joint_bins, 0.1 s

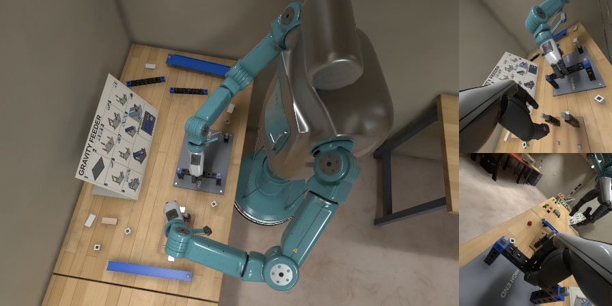R joints 33 3 -53 82 42 -64 -25, 401 84 109, -1 1 -100, 27 96 1, 15, tips 15 30 125, 21 60 125, 4 61 125. L joints 51 51 -53 86 93 -65 -52, 487 260 209, 0 0 -100, -33 95 0, 23, tips 15 -20 124, 15 -73 126, 7 -44 74. Torso joints 405. Base. Camera 382 450 1282, -9 -35 -93, -99 12 5

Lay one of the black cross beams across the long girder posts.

128 128 128 127 128 129 127 1 128 128 128 128 128 128 128 128 128 128 128 128 128 128 128 128 62 128 128 128 128 128 128 128 128 128 128 128 128 128
